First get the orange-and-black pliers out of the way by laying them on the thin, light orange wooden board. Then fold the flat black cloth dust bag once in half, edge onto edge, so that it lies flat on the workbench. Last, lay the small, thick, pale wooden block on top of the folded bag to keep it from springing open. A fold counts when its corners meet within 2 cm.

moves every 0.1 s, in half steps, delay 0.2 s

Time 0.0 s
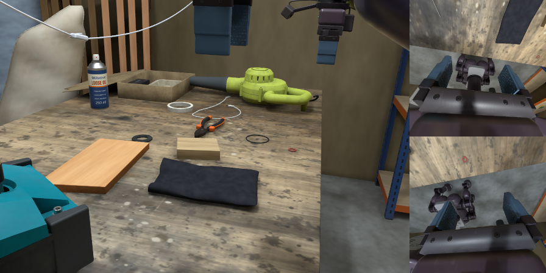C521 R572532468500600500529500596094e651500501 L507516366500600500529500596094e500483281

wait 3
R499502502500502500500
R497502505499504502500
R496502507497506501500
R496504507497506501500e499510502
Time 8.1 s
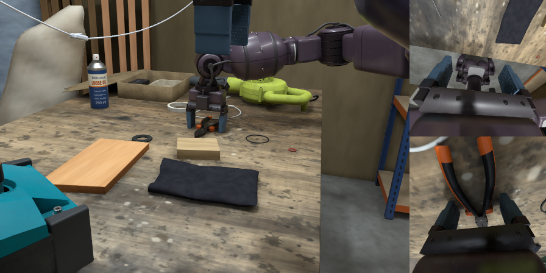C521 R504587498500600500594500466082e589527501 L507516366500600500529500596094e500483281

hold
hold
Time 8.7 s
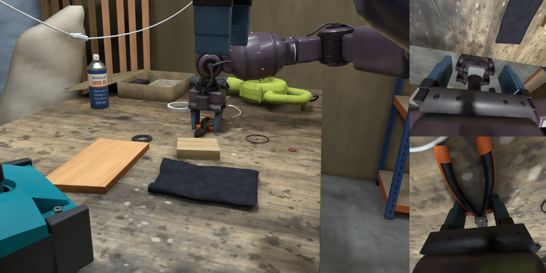C521 R504587498500600500594500466054e589527501 L507516366500600500529500596094e500483281

R500500500500500500490
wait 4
R500476500
R499450497
R490416489
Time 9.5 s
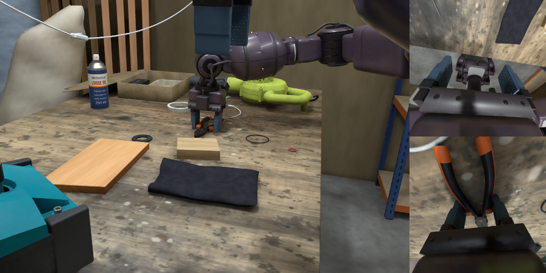C521 R504587498500600500594500466054e589527501 L507516366500600500529500596094e500483281

R479406473500498500500
R451430445500496500500
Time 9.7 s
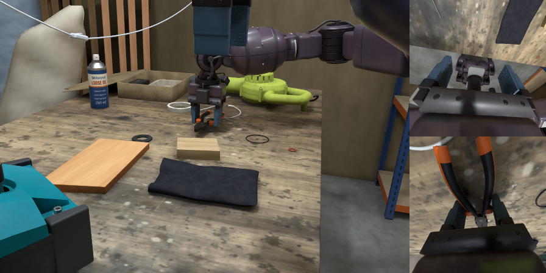C521 R504580497500600500594500466054e590525501 L507516366500600500529500596094e500483281

R427468416500494500500e422506467
R412494401500494500500e406516455
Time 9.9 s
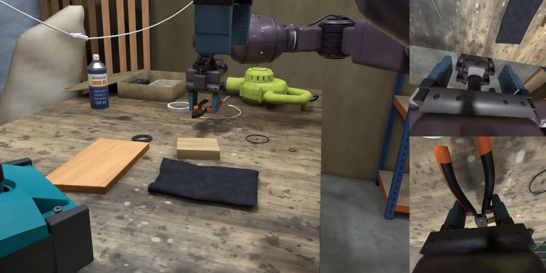C521 R501570494500600500594500467054e588523501 L507515366500600500529500596094e500483281

R412496398500494500500
R414496399
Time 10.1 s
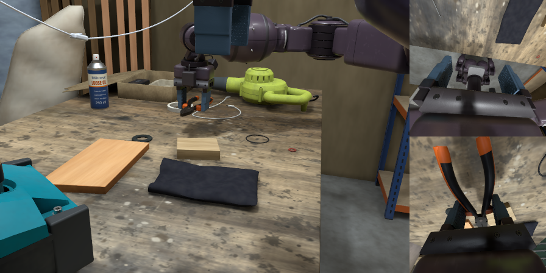C521 R492569484500600500595500469054e581523497 L507516366500600500529500596094e500483281

R414498399502494501500
R414500399502494501500
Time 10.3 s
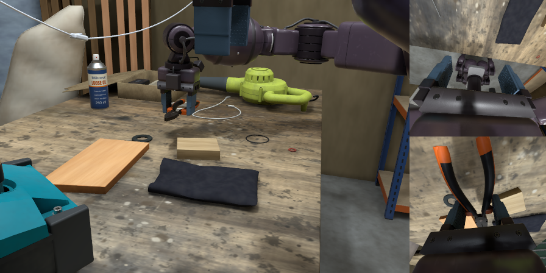C521 R486568477500600500595500470054e571525492 L507516367500600500529500596094e500483281

R414500399500494500500
R412498401500494500500
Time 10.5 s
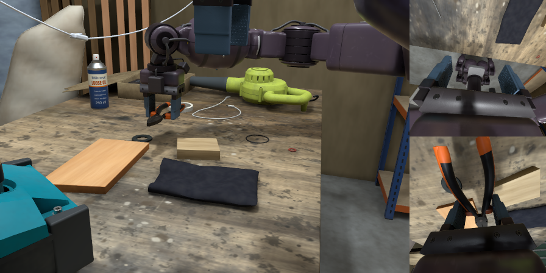C521 R474568464500600500596500473054e561527485 L507516366500600500529500596094e500483281

R414500399
R418504407501496503500
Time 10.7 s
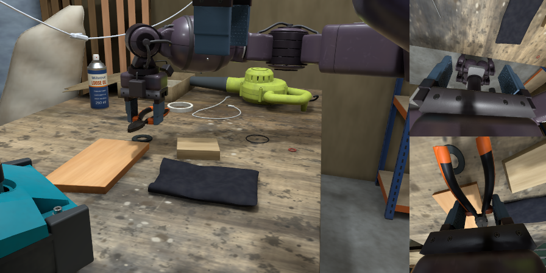C521 R465568453501600500597499474054e551527476 L507516366500600500529500596094e500483281

R428510417501494503500
R450528444
